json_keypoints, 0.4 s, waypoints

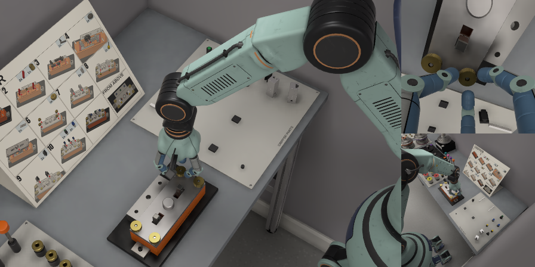R 459 169 81, 1 0 -100, 99 -10 1, 28, tips 0 -22 147, 19 11 147, -20 11 146. Base. Camera 47 704 1153, 32 -49 -81, -83 -56 0
{"arm": {"points": [458.5, 168.5, 201.1, 435.1, 171.0, 81.0, 483.1, 166.1, 81.2], "thumb": [0.0, -21.8, 146.9], "index": [18.9, 11.4, 147.0], "middle": [-19.5, 11.1, 146.3]}, "base": [0.0, 0.0, 0.000]}

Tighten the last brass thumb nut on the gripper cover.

{"arm": {"points": [458.7, 167.9, 201.1, 442.1, 151.5, 80.9, 476.1, 185.6, 81.3], "index": [19.1, 11.4, 147.0], "middle": [-19.6, 11.2, 146.2]}}
